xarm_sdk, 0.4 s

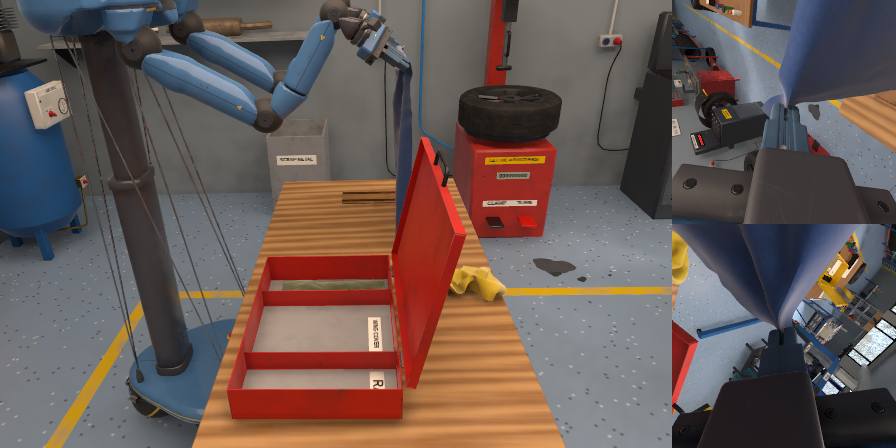R 766 -175 583, 81 0 -59, 45 64 62, 3. L 769 164 584, 81 0 -59, -59 0 -81, 2. Base. Camera 631 -1588 834, -4 89 -45, 100 3 -4
right.set_servo_cartesian([765.6, -174.9, 582.8, 133.4, 31.5, 116.1])
right.set_gripper_position(23)
left.set_servo_cartesian([769.4, 164.1, 583.6, -125.9, 0.0, -90.1])
left.set_gripper_position(18)
base.move(0.0, 0.0, 0.0)

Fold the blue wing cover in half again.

right.set_servo_cartesian([761.6, -175.2, 578.8, 133.4, 31.6, 116.2])
right.set_gripper_position(28)
left.set_servo_cartesian([763.6, 163.1, 579.1, -125.9, 0.0, -90.0])
left.set_gripper_position(39)
